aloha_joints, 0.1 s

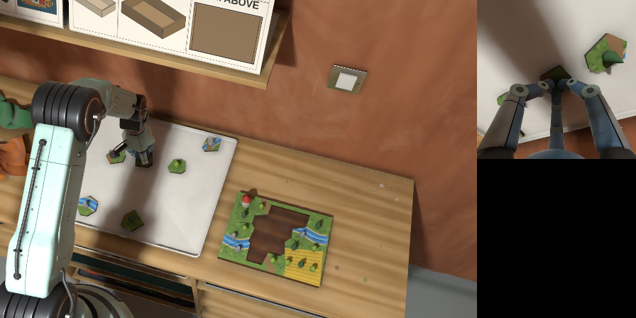R joints -6 48 94 0 34 -31, 534 55 35, 0 1 -100, 80 60 0, 9, tips 0 -13 146, 11 6 146, -11 6 146. Torso joints 321. Base. Camera -83 -381 1200, 51 10 -85, 27 -96 4
[-0.097, 0.836, 1.641, 0.000, 0.598, -0.541, 0.06, 0.000, -0.013, 0.146, 0.011, 0.006, 0.146, -0.011, 0.006, 0.146, 0.321, 0.000, 0.000, 0.000]

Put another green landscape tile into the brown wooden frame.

[-0.101, 0.818, 1.645, -0.016, 0.613, -0.572, 0.00, 0.000, 0.001, 0.139, -0.008, -0.005, 0.134, 0.006, -0.004, 0.135, 0.321, 0.000, 0.000, 0.000]
